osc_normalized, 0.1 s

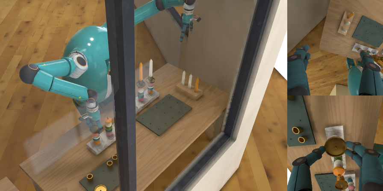R 232 -405 163, 0 0 -100, -93 37 0, 49, tips 0 -33 146, 12 33 146, -12 32 146. L 445 367 394, 0 0 -100, 0 -100 0, 126, tips 0 75 145, 12 -74 147, -12 -74 147. Base. Camera 963 -1331 1432, -32 67 -67, 90 44 1

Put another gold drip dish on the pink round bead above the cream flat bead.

[0.000, 0.000, -0.009, 0.000, 0.000, 0.000, 0.46, 0.000, 0.000, 0.000, 0.000, 0.000, 0.000, 0.000, 0.000, 0.000, 0.000, 0.000, 0.000, 0.000, 0.000, 0.000, -1.00, 0.000, 0.000, 0.000, 0.000, 0.000, 0.000, 0.000, 0.000, 0.000, 0.000, 0.000, 0.000]
